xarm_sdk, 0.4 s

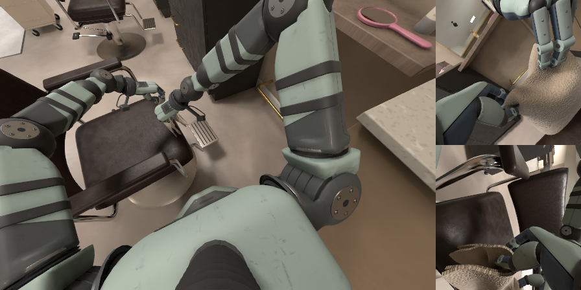R 504 9 156, 44 8 -89, -10 99 5, 3, tips 15 25 106, 22 40 105, 4 41 106, -11 40 103. L 619 10 144, 3 -21 -98, -10 97 -21, 2, tips 14 -35 103, 19 -51 106, 3 -49 105, -10 -44 102. Camera 110 -25 632, 39 -19 -90, -43 -90 0
right.set_servo_cartesian([504.2, 9.1, 155.8, 177.0, 26.5, -175.8])
right.set_gripper_position(31)
right.move_thumb(15.2, 24.9, 106.5)
right.move_index(21.7, 39.5, 104.6)
right.move_middle(4.2, 41.3, 106.0)
right.move_ring(-11.1, 40.0, 102.8)
left.set_servo_cartesian([619.2, 10.1, 144.4, -168.1, 0.4, -174.0])
left.set_gripper_position(25)
left.move_thumb(14.3, -34.8, 102.7)
left.move_index(19.1, -50.8, 105.9)
left.move_middle(3.0, -48.8, 105.3)
left.move_ring(-10.4, -43.5, 102.0)

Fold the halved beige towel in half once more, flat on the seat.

right.set_servo_cartesian([504.1, -46.8, 129.4, 177.7, 26.0, -175.6])
right.set_gripper_position(0)
right.move_thumb(14.5, 52.2, 97.1)
right.move_index(16.2, 30.2, 100.7)
right.move_middle(4.2, 34.8, 102.6)
right.move_ring(-10.6, 38.1, 101.9)
left.set_servo_cartesian([616.5, -49.6, 125.0, -164.5, 0.2, -174.0])
left.set_gripper_position(0)
left.move_thumb(15.2, -50.1, 95.5)
left.move_index(17.3, -36.3, 100.0)
left.move_middle(3.7, -43.0, 102.8)
